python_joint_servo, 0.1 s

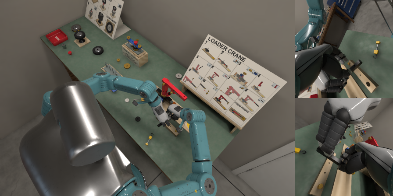R joints 60 27 -58 90 79 -66 -32, 487 -33 104, 0 9 -100, 17 98 9, 8, tips 15 34 124, 24 58 126, 7 57 125. L joints 61 21 -62 108 66 -74 -34, 424 -22 140, 29 -1 -96, 20 98 5, 30, tips 15 -24 124, 23 -69 126, 6 -69 126. Torso joints 349. Base. Camera 78 -275 1043, 35 39 -85, 74 -68 0
right.servo_j([1.041, 0.463, -1.014, 1.568, 1.385, -1.146, -0.559])
right.gripper.move(0.008)
right.move_thumb(0.015, 0.034, 0.124)
right.move_index(0.024, 0.058, 0.126)
right.move_middle(0.007, 0.057, 0.125)
left.servo_j([1.072, 0.363, -1.079, 1.879, 1.147, -1.298, -0.588])
left.gripper.move(0.030)
left.move_thumb(0.015, -0.024, 0.124)
left.move_index(0.023, -0.069, 0.126)
left.move_middle(0.006, -0.069, 0.126)
torso.move(0.349)
base.move(0.000, 0.000, 0.000)

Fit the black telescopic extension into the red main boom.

right.servo_j([1.045, 0.500, -0.996, 1.610, 1.351, -1.143, -0.448])
right.gripper.move(0.000)
right.move_thumb(0.016, 0.047, 0.120)
right.move_index(0.022, 0.052, 0.123)
right.move_middle(0.006, 0.052, 0.122)
left.servo_j([1.083, 0.361, -1.072, 1.888, 1.157, -1.313, -0.575])
